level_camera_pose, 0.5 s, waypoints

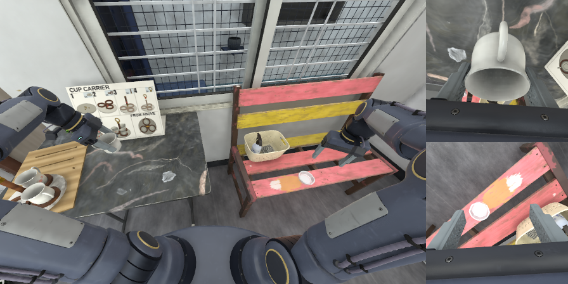R 458 466 325, 0 100 0, -91 0 41, 84. L -403 426 381, 40 91 15, -34 0 94, 68. Base. Head 0 48. Camera 898, 0 75 67, 100 0 0
R614616331500600500409500541084 L399607345540591515466500594068 B500500500 E500500

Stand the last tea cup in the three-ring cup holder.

R614616331499600500409499541084 L399607345540591515466500594058 B491574667 E501500
